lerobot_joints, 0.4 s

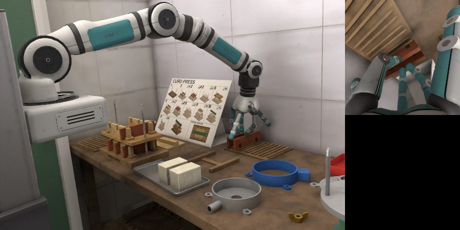R joints 13 70 52 12 60 -104, 757 -110 76, 2 18 -98, 9 98 18, 18, tips 0 -17 146, 112 -37 130, 10 13 146, -10 14 146, -113 -37 129. Torso joints 754. Base. Camera -241 -822 423, 65 73 -21, 73 -67 -9
{"j1.pos": 12.6, "j2.pos": 69.7, "j3.pos": 52.4, "j4.pos": 11.9, "j5.pos": 59.8, "j6.pos": -103.8, "grip.pos": 11, "thumb_x.pos": 0.0, "thumb_y.pos": -17.1, "thumb_z.pos": 146.4, "index_x.pos": 112.4, "index_y.pos": -36.6, "index_z.pos": 129.6, "middle_x.pos": 9.8, "middle_y.pos": 13.4, "middle_z.pos": 146.3, "ring_x.pos": -9.9, "ring_y.pos": 13.9, "ring_z.pos": 146.4, "little_x.pos": -113.0, "little_y.pos": -36.8, "little_z.pos": 128.9, "t1.pos": 753.8, "forward.pos": 0.0, "left.pos": 0.0, "turn_left.pos": 0.0}

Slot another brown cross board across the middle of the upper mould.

{"j1.pos": 12.6, "j2.pos": 71.0, "j3.pos": 52.3, "j4.pos": 12.0, "j5.pos": 58.5, "j6.pos": -104.0, "grip.pos": 11, "thumb_x.pos": 0.0, "thumb_y.pos": -17.0, "thumb_z.pos": 146.4, "index_x.pos": 112.1, "index_y.pos": -36.5, "index_z.pos": 129.6, "middle_x.pos": 10.1, "middle_y.pos": 13.6, "middle_z.pos": 146.4, "ring_x.pos": -9.7, "ring_y.pos": 13.5, "ring_z.pos": 145.8, "little_x.pos": -113.2, "little_y.pos": -37.0, "little_z.pos": 129.3, "t1.pos": 753.8, "forward.pos": 0.0, "left.pos": 0.0, "turn_left.pos": 0.0}
